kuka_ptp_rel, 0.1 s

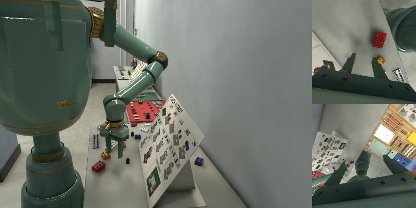R joints 126 30 -105 90 -99 114 -160, 451 -147 528, 0 0 -100, 0 -100 0, 110. L joints 63 34 -120 115 65 -76 35, 241 143 59, 0 0 -100, -100 -7 0, 48. Torso joints 476. Base. Camera 797 -432 567, -51 79 -34, 83 55 6

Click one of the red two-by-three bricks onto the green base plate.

L: PTP_REL {A1 -0.25, A2 -0.73, A3 -0.02, A4 0.35, A5 -0.38, A6 -0.90, A7 1.19}
